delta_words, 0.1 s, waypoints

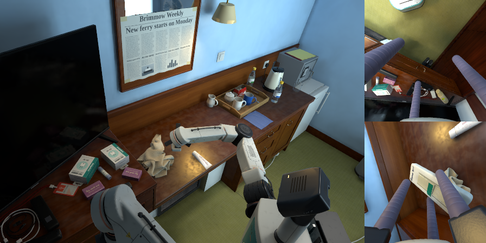R 53 957 1033, -4 71 71, 89 35 -31, 65. L -100 724 287, 0 100 0, -7 0 -100, 116. Camera 1205, 6 62 78, 100 -9 0

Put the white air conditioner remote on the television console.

R left 14 up 14 near 25 ccw 4 close 24 L right 0 tipaway 0
